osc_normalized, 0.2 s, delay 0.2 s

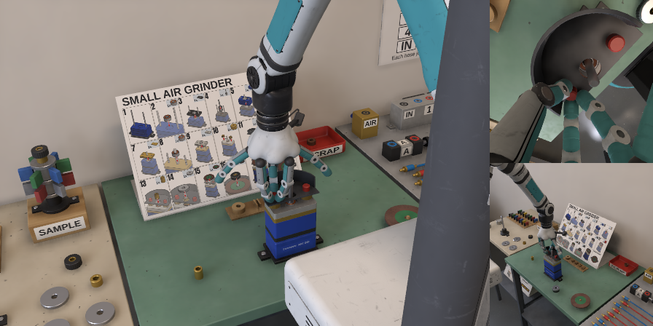R 527 64 165, -1 1 -100, -94 35 1, 10, tips 0 -12 150, 111 -36 130, 8 10 151, -9 12 150, -109 -36 131. Base. Camera -272 417 775, 80 -29 -53, -37 -93 -5

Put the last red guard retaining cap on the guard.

[0.000, 0.000, 0.000, 0.000, 0.000, 0.000, 0.63, 0.000, -0.068, 0.016, 0.000, 0.000, 0.000, 0.037, 0.051, 0.020, -0.036, 0.048, 0.018, 0.000, 0.000, 0.000, 0.000, 0.000, 0.000]
